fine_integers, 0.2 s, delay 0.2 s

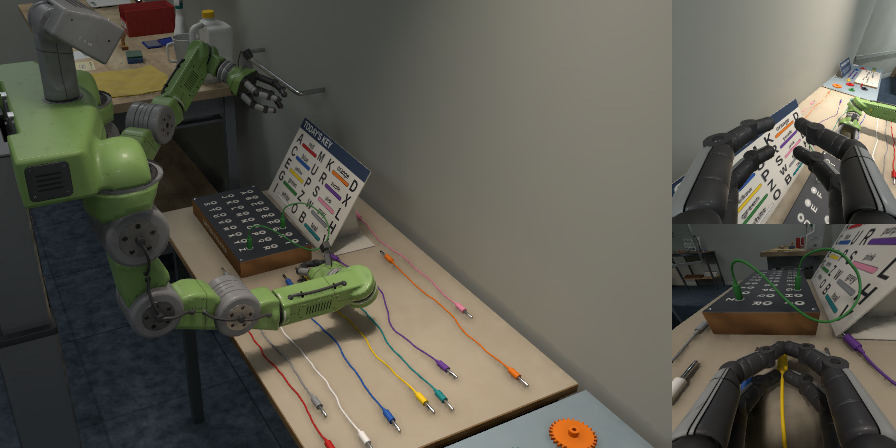R 544 71 30, -6 92 -38, 100 7 0, 0, tips 18 -4 147, 18 6 147, -18 6 146, -18 -11 147. L 617 416 355, 57 -74 -36, -79 -61 0, 21, tips 18 19 146, 18 -18 147, -18 -18 147, -18 19 146. Base. Camera -111 -1356 1051, 40 78 -49, 89 -45 1
54400,7139,3037,-14285,-15249,-9617,0,1842,-438,14652,1842,583,14688,-1842,606,14639,-1842,-1087,14705,61729,41630,35504,20088,-9884,13809,2111,1842,1865,14647,1842,-1846,14669,-1842,-1842,14653,-1842,1887,14642,0,0,0

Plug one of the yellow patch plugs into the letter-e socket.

53976,9124,10180,-14612,-16899,-8296,0,1842,1035,13891,1842,-1695,13411,-1842,-1437,13487,-1842,1247,13552,61650,41620,35565,20085,-9889,13820,2115,1842,1872,14646,1842,-1853,14665,-1842,-1907,14617,-1842,1939,14650,-14,-2,0
